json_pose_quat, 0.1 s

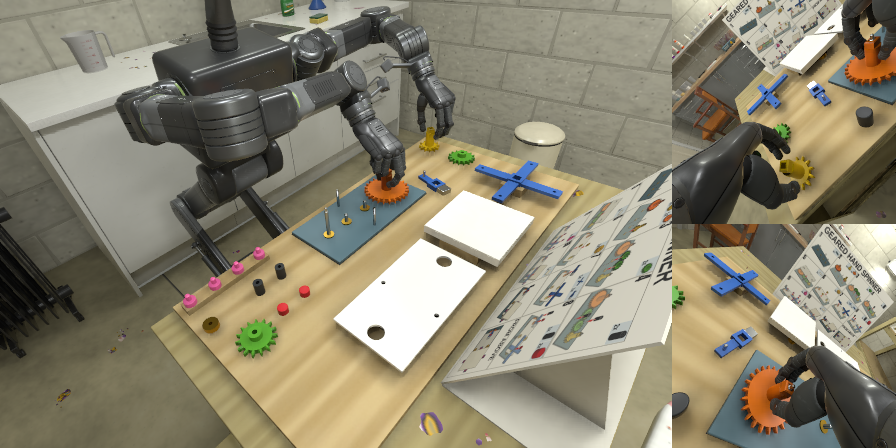R 451 97 60, 2 -2 -100, 100 -6 2, 19, tips 16 28 125, 24 62 125, 6 62 125, -10 43 56, -22 41 51. L 406 348 64, 0 -1 -100, -98 20 0, 40, tips 15 -19 124, 24 -74 125, 6 -74 125, -10 -40 66, -22 -39 60. Base. Camera 879 -467 519, -57 52 -64, 72 69 -8
{"right": {"position": [0.451, 0.097, 0.060], "rotation": [0.016, 0.727, 0.686, -0.001], "gripper": 0.019, "thumb": [0.016, 0.028, 0.125], "index": [0.024, 0.062, 0.125], "middle": [0.006, 0.062, 0.125], "ring": [-0.010, 0.043, 0.056], "little": [-0.022, 0.041, 0.051]}, "left": {"position": [0.406, 0.348, 0.064], "rotation": [0.002, 0.634, -0.774, 0.002], "gripper": 0.040, "thumb": [0.015, -0.019, 0.124], "index": [0.024, -0.074, 0.125], "middle": [0.006, -0.074, 0.125], "ring": [-0.010, -0.040, 0.066], "little": [-0.022, -0.039, 0.060]}, "base": [0.000, 0.000, 0.000]}

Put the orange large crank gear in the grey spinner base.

{"right": {"gripper": 0.025, "thumb": [0.016, 0.024, 0.125], "index": [0.024, 0.067, 0.125], "middle": [0.006, 0.067, 0.125], "ring": [-0.010, 0.043, 0.057], "little": [-0.021, 0.041, 0.051]}, "left": {"position": [0.405, 0.348, 0.052], "rotation": [0.001, 0.634, -0.774, 0.002], "ring": [-0.010, -0.040, 0.067], "little": [-0.021, -0.039, 0.060]}}
